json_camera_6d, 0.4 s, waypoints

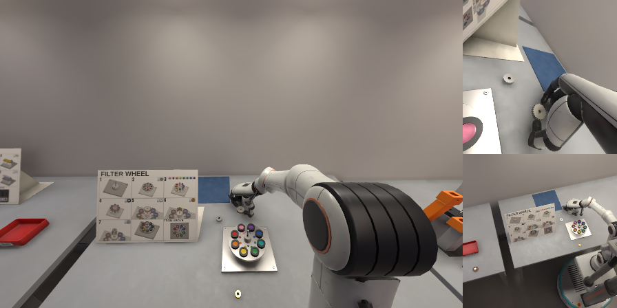R 49 291 798, 0 89 47, -68 -34 65, 29, tips 23 32 156, 23 101 157, 9 62 106, -14 57 94, -30 55 84. Base. Camera 629, 0 -88 -47
{"arm": {"position": [0.049, 0.291, 0.798], "rotation": [-0.735, 0.318, -0.599, -0.678, -0.340, 0.652], "gripper": 0.029, "thumb": [0.023, 0.032, 0.156], "index": [0.023, 0.101, 0.157], "middle": [0.009, 0.062, 0.106], "ring": [-0.014, 0.057, 0.094], "little": [-0.030, 0.055, 0.084]}, "base": [0.000, 0.000, 0.000]}

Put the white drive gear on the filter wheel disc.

{"arm": {"position": [0.049, 0.293, 0.798], "rotation": [-0.735, 0.319, -0.598, -0.678, -0.340, 0.652], "gripper": 0.019, "thumb": [0.024, 0.041, 0.155], "index": [0.024, 0.096, 0.157], "middle": [0.009, 0.062, 0.105], "ring": [-0.014, 0.057, 0.094], "little": [-0.030, 0.055, 0.084]}, "base": [0.000, 0.000, 0.000]}
